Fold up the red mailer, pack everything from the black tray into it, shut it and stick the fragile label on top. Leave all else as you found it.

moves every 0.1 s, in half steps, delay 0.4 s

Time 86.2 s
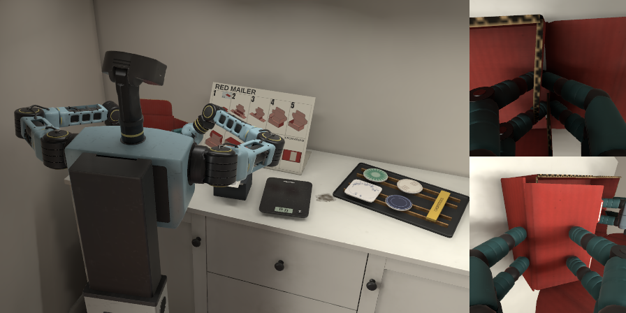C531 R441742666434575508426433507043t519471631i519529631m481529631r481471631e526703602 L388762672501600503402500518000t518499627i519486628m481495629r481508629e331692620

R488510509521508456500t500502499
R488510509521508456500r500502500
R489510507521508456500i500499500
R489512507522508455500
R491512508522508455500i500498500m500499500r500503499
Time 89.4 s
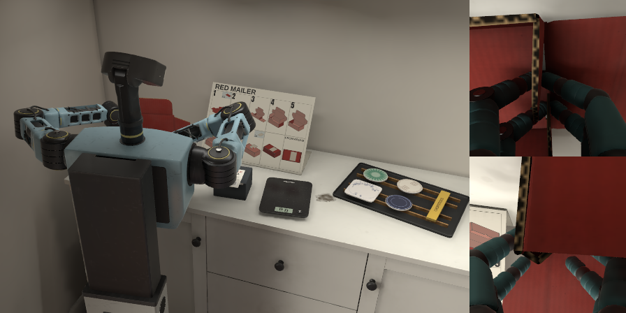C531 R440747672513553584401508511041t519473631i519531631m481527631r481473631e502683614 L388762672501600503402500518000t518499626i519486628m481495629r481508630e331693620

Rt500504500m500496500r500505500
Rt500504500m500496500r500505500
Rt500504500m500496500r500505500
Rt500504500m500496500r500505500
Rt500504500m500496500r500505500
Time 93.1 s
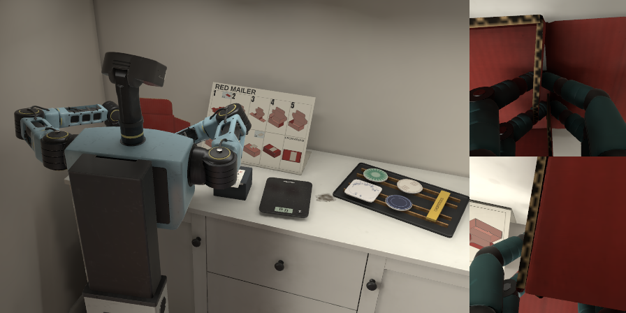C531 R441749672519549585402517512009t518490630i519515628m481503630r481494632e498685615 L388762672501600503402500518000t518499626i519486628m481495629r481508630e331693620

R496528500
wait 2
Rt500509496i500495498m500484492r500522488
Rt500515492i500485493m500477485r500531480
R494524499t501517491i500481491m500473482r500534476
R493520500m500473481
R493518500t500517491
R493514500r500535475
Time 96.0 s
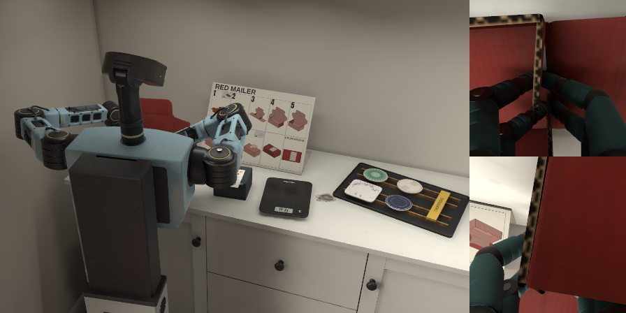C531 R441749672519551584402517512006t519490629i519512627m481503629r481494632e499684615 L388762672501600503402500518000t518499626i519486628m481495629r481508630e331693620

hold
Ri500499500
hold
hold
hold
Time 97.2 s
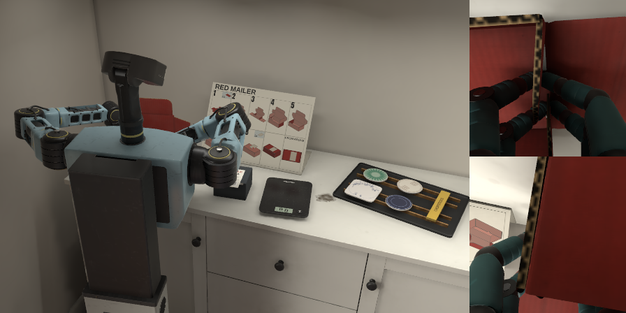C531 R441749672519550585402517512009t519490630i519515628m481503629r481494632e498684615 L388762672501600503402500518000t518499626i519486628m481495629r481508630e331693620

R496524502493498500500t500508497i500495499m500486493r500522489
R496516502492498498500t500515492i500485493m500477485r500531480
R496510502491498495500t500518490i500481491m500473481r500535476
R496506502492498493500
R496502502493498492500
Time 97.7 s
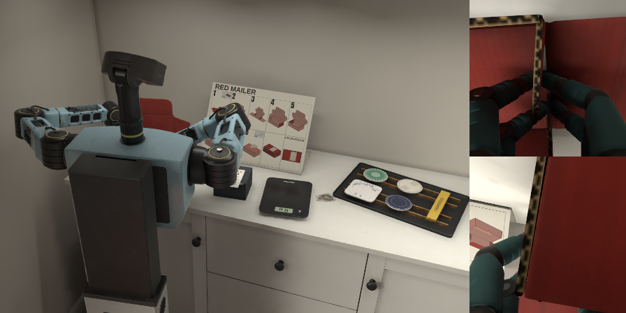C531 R441749672519549585402517512009t519490630i519515628m481503629r481494632e498684615 L388762672501600503402500518000t518499626i519486628m481495629r481508630e331693620

R495500501r500535475
R495500501496500495500
hold
hold
hold
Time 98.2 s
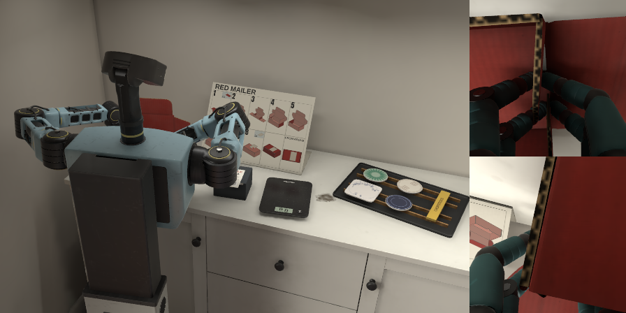C531 R441749672520550584403522510004t519492629i519511627m481503629r481494632e497683615 L388762672501600503402500518000t518499626i519486628m481495629r481508630e331693620

R495504501
R495508501
R495512501
R495516501
R496518500
R497520501
hold
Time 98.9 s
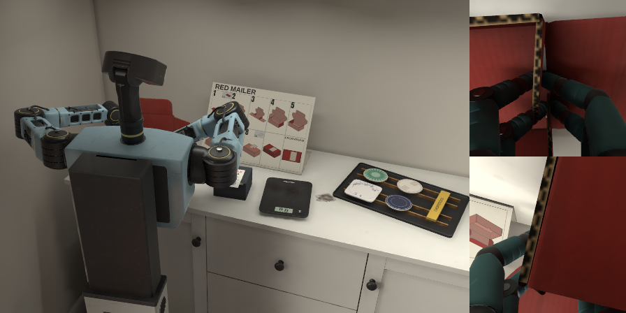C531 R441749672521550584403523511004t519492629i519511627m481503629r481494632e497683615 L388762672501600503402500518000t518499626i519486628m481495629r481508630e331692620

hold
hold
R496524500
R496526500
R497530501
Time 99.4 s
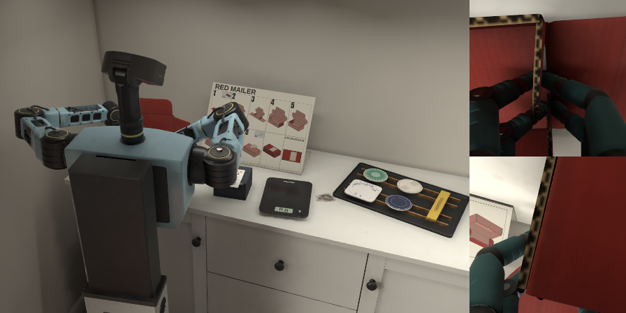C531 R441749672521549585403523511004t519492629i519511627m481503629r481494632e496684615 L388762672501600503402500518000t518499626i519486628m481495629r481508630e331692620

R497532501
hold
hold
hold
R497522501491500499500
R497514501490500497500
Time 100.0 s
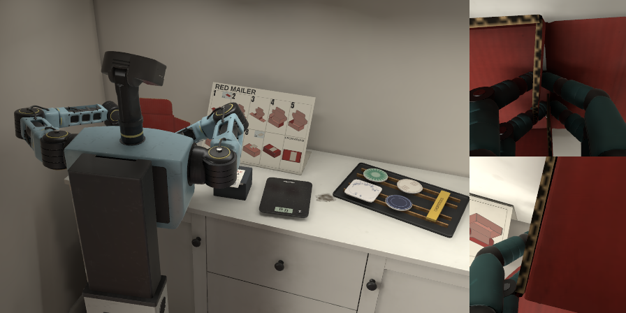C531 R441750672521548585403523511003t519492629i519511627m481502629r481493632e496684615 L388762672501600503402500518000t518499626i519486628m481495629r481508630e331693620

R495508501491500492500
R493502500493500489500
R492500502493500484500
R490502501494498483500
R490506501496498486500
R492510502
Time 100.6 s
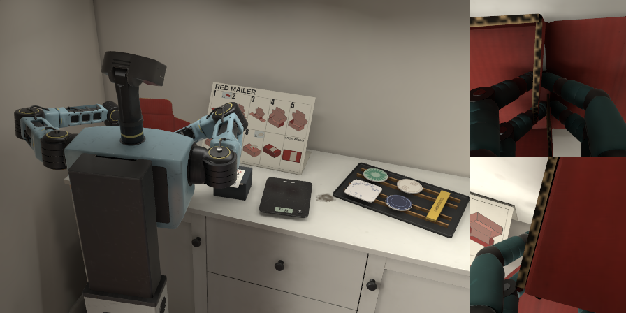C531 R441749672523549584404525511004t519492629i519512627m481502629r481493632e496684615 L388762672501600503402500518000t518499626i519486628m481495629r481508630e331693620

R492514502
R494518503
R495522501
R495524501
Re488504500
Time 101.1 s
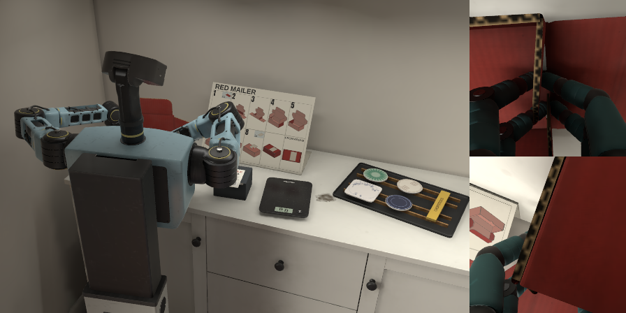C531 R441749672527548583407534511004t519492629i519512627m481501628r481492633e493684615 L388762672501600503402500518000t518499626i519486628m481495629r481508630e331693620

hold
hold
hold
hold
Rt500512494i500491496m500482489r500533480
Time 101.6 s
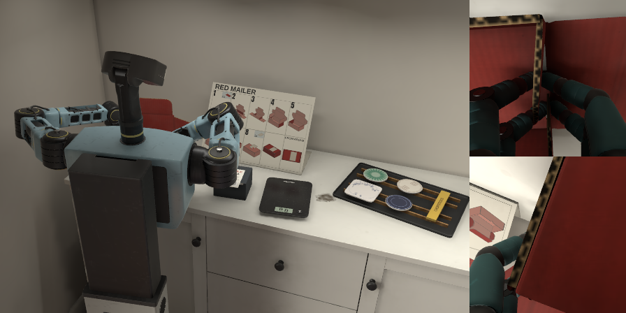C531 R441750672527547584407535511004t519492629i519512627m481500628r481491633e492684615 L388762672501600503402500518000t518499626i519486628m481495629r481508630e331692620

R494522503t500509496i500495498m500486492r500529484
R494522503495498501500t500507497i500498500m500489494r500526486
R494522503495498504500t500506498i500501501m500491496r500524489
R494520503t500505498i500502501m500493497r500523490
R495518504t500504498i500503501m500494497r500522490
Ri500503501m500495498r500521491
Rt500504499
Ri500502501m500496498r500520492
hold
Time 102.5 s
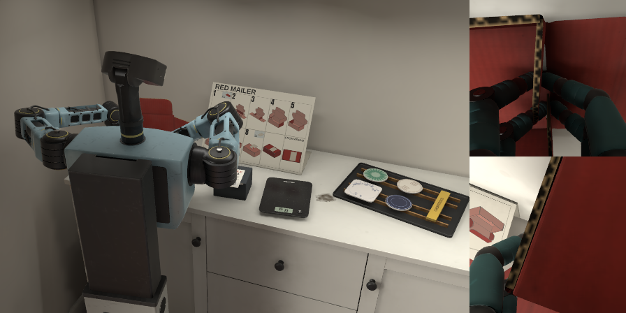C531 R440750672527547584407534511007t519490630i519514627m481500628r481490633e491683615 L388762672501600503402500518000t518499626i519486628m481495629r481508630e331693620

Rr500519492
Rt500503499
hold
Rr500519492
R495516504m500497499
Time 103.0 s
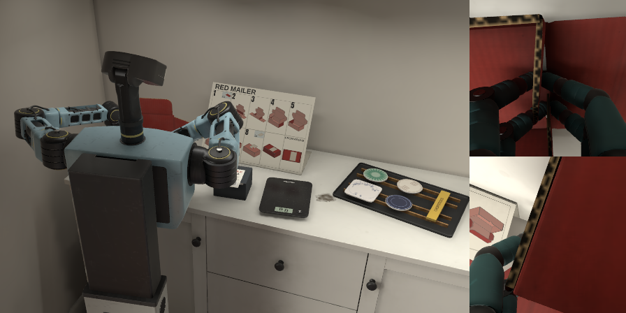C531 R440750672527547584406533511012t519490630i519518629m481499628r481490633e492683615 L388762672501600503402500518000t518499626i519486628m481495629r481508630e331693620

R496510502494500506500
R498502503495500509500
R498494503496498514500
R500490504498498515500
R498490503499498513500
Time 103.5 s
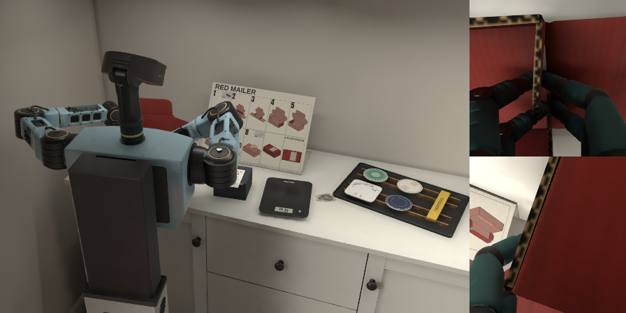C531 R440750672527547584406533511013t519489630i519518629m481500628r481490633e492683615 L388762672501600503402500518000t518499626i519486628m481495629r481508630e331692620

Rt499505498i500498499m500494498r500519492
R497496501
R497498501499500502500i500497499
R497500501
Rm500492497
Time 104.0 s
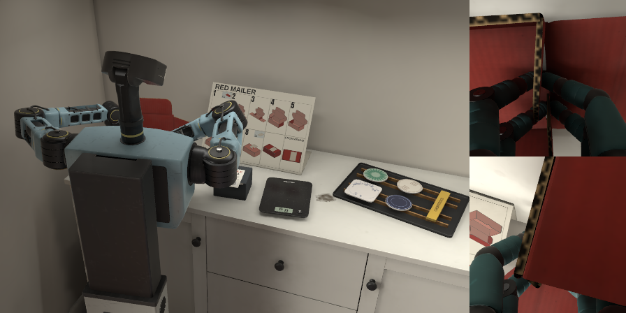C531 R440749672523550584404527510014t519489630i519519629m481502629r481492633e495682615 L388762672501600502402500518000t518499626i519486628m481495629r481508630e331692620

Rt500497499i500498500m500499499r500498500
Rt500498499r500501499
Rt500498499i500498501m500498499r500501499
Rt500497500m500498499r500503499
Rt500497500
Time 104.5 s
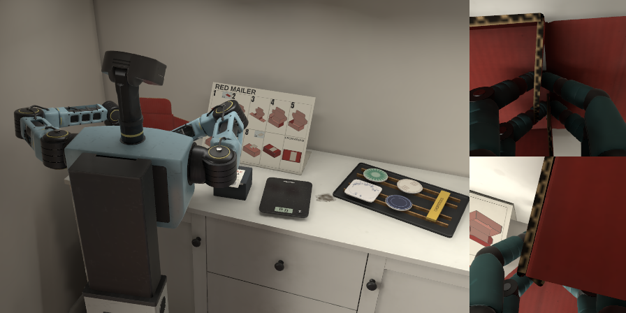C531 R440748672522551583404525510014t519490630i519520629m481503630r481492634e496682615 L388762672501600502402500518000t518499626i519486628m481495629r481508630e331692620

Rt500496500
Ri500498501m500498499
Rt500499501
hold
hold
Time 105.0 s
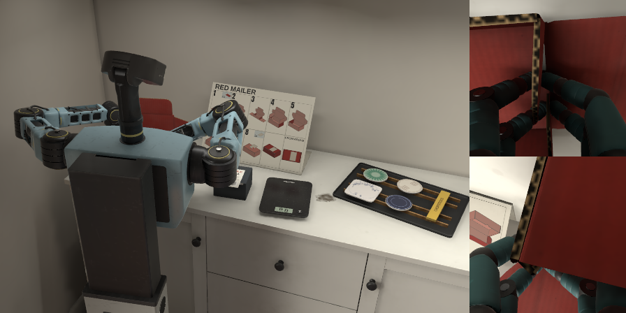C531 R440748672522551583404525510020t519484630i519520631m481503629r481490634e496682615 L388762672501600502402500518000t518499626i519486628m481495629r481508630e331692620

Ri500499499
Ri500500499
Ri500501500
Ri500501500
Ri500500499
Ri500499500
Ri500497500
R502502501i500496500
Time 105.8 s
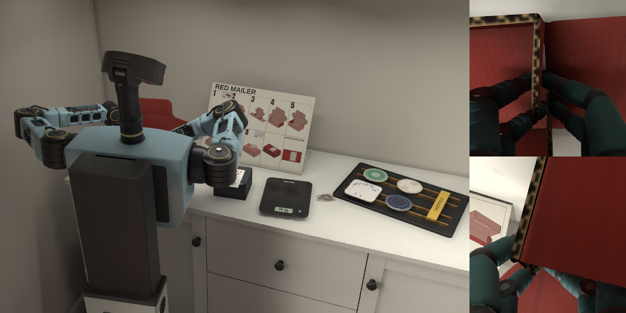C531 R440748672522551583404525510022t519482630i519521631m481502629r481490634e496682615 L388762672501600502402500518000t518499626i519486628m481495629r481508630e331692620

R503504499i500496499
Ri500496499
hold
hold
hold
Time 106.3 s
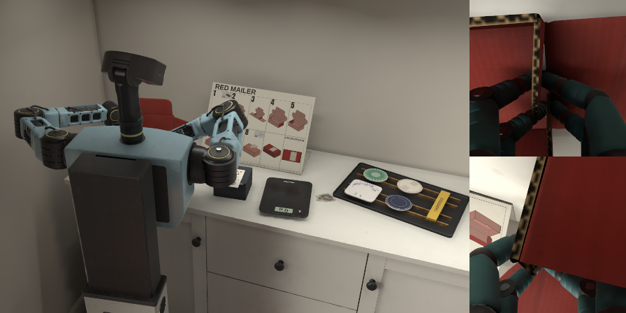C531 R440748672522551583404525510022t519482630i519520632m481502629r481490634e496682615 L388762672501600502402500518000t518499626i519486628m481495629r481508630e331692620

R502504501
R502508501i500498499
R500512500
R500514500
R500516500i500499500
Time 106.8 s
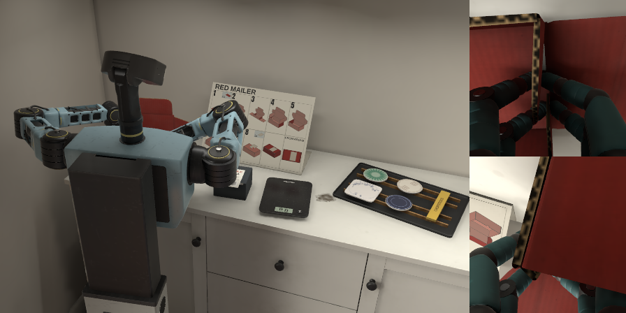C531 R440748672522551583404525510021t519482630i519520631m481502629r481490634e496682615 L388762672501600502402500518000t518499626i519486628m481495629r481508630e331692620

R500518500m500498499r500503499
R500520500i500500501
R500520500i500501501m500498499
hold
Rm500498499
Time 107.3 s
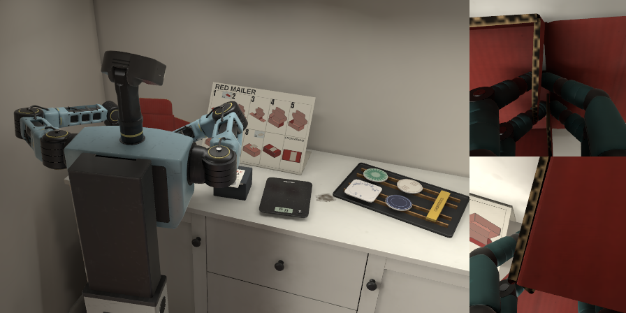C531 R440750672522550584404525510021t519482630i519519631m481502629r481489634e496683615 L388762672501600503402500518000t518499626i519486628m481495629r481508630e331692620

R501512503
hold
hold
R501502503497500498500
R501492503498500496500
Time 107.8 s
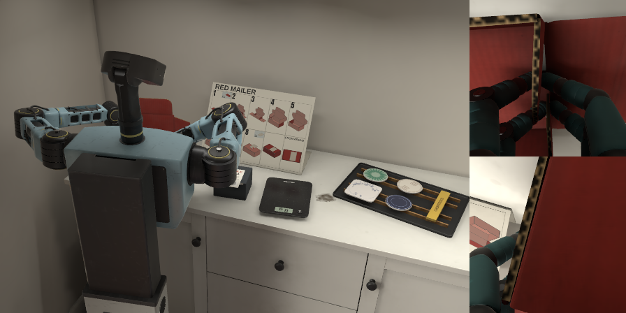C531 R440751672522550584404525510022t519482630i519521632m481502628r481482636e495684615 L388762672501600503402500518000t518499626i519486628m481495629r481508630e331692620

R501484503497500494500
R502478501498500492500
R500482500498500492500i500498499r500508498
Rr500506498
Ri500497499r500504499
R500500500500500500500i500495499 L500500500500500500500
hold
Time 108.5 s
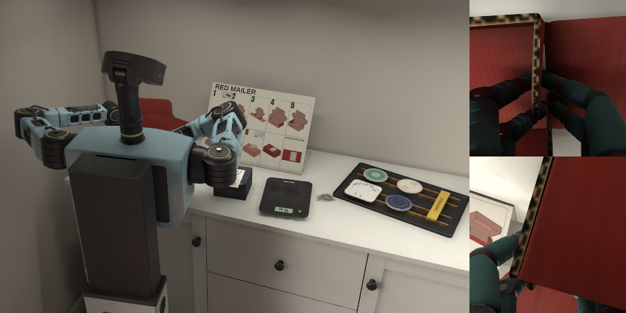C531 R440749672524550583405528510024t519482630i519522632m481501628r481488634e495683615 L388762672501600502402500518000t518499626i519486628m481495629r481508630e331692620

hold
Ri500496499
R504500498i500497499
Ri500498499
R505500499 L502510497497500501500
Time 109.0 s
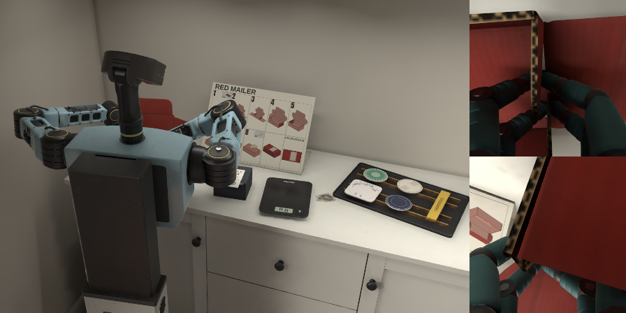C531 R440748672524550583405530510022t519482630i519520632m481501628r481489634e495682615 L387761672501600503402500518000t518499626i519485628m481495629r481508630e331692619

R508496498 L500518493496500500500
R508496498500498500500i500498499 L500522493
hold
R505500499i500496499
hold
L500520493
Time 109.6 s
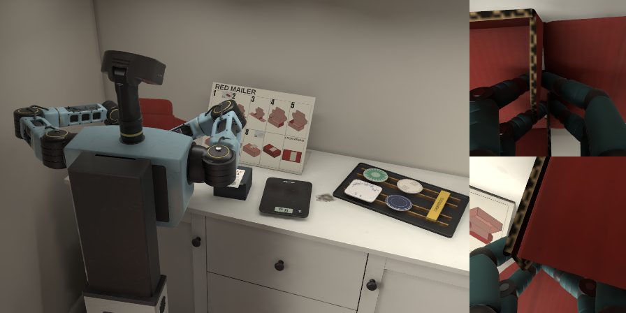C531 R440748672524550583405529510022t519482630i519521631m481501628r481489634e495682615 L388761672501600502402501518000t518499626i519485628m481495629r481508630e331692620

Ri500496499
hold
Rt500501501i500499500m500504503r500507497
Rt500504501m500503503
hold
